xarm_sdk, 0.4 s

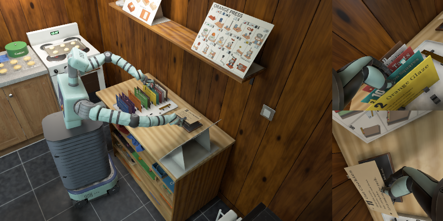R 760 -349 84, 81 56 -14, -5 -18 -98, 0, tips 13 35 104, 18 44 105, 4 44 105. L 679 73 127, 10 -7 -99, -98 -18 -9, 10, tips 12 -28 104, 17 -51 105, 3 -51 105. Base. Camera -42 -1529 1391, 36 67 -65, 89 -45 3
right.set_servo_cartesian([760.0, -348.7, 84.4, -98.2, -6.7, -54.3])
right.set_gripper_position(0)
right.move_thumb(13.1, 35.4, 103.5)
right.move_index(17.9, 44.1, 104.7)
right.move_middle(4.3, 43.9, 104.9)
left.set_servo_cartesian([678.7, 72.8, 126.8, -175.1, -5.0, -79.9])
left.set_gripper_position(110)
left.move_thumb(12.4, -28.0, 104.2)
left.move_index(17.3, -50.9, 105.1)
left.move_middle(3.4, -51.2, 104.9)
base.move(0.0, 0.0, 0.0)

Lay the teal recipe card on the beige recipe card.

right.set_servo_cartesian([760.6, -348.5, 67.3, -97.5, -8.1, -53.9])
right.set_gripper_position(2)
right.move_thumb(15.0, 60.6, 89.5)
right.move_index(16.3, 27.5, 96.6)
right.move_middle(4.2, 35.5, 100.4)
left.set_servo_cartesian([678.7, 72.8, 126.7, -175.1, -5.0, -79.9])
left.set_gripper_position(118)
left.move_thumb(12.5, -28.0, 103.7)
left.move_middle(3.3, -51.5, 104.9)
base.move(-0.1, 0.0, 0.0)
